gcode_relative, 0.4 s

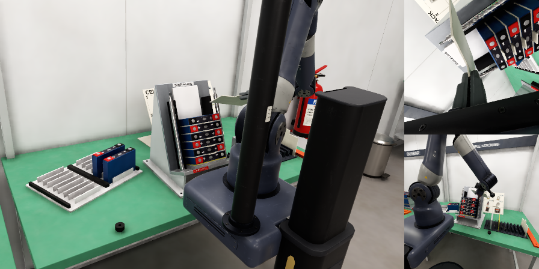R 351 -217 361, 83 42 -37, -50 25 -83, 2. Base. Camera -484 636 704, 71 -58 -40, -60 -80 8

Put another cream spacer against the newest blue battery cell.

G91 G1 X15.0 Y79.0 Z-23.9 A-6.9 B-4.4 C8.9 S0.4
